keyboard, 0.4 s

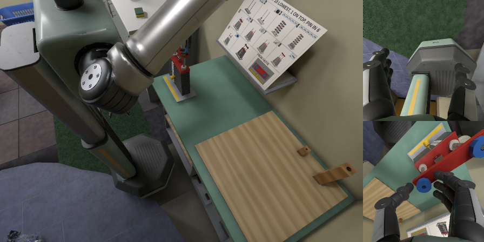R 24 545 730, 4 100 2, 14 -3 99, 41, tips 0 -30 145, 23 28 146, 0 29 146, -23 27 146. L -498 1230 788, -10 98 -18, 97 13 18, 126, tips 0 76 145, 23 -74 147, 0 -74 147, -23 -74 147. Base. Camera 1701, 2 86 51, 100 -2 0

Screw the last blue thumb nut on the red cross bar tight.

R> d1 w1 k1 q50 j2 x1
